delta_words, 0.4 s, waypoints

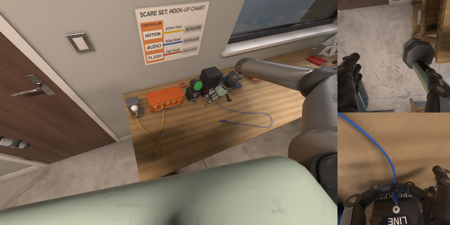R 340 628 561, -12 98 18, -93 -5 -37, 0, tips 0 -10 129, 23 81 143, 0 6 131, -23 79 144. L -504 325 97, 0 100 0, 99 0 17, 126, tips 0 76 145, 23 -74 147, 0 -74 147, -23 -74 147. Base. Head -10 55. Camera 663, 0 82 57, 100 0 0

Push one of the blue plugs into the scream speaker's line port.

R left 2 up 4 away 13t500510494i500497501m500484489r500499500 L right 0
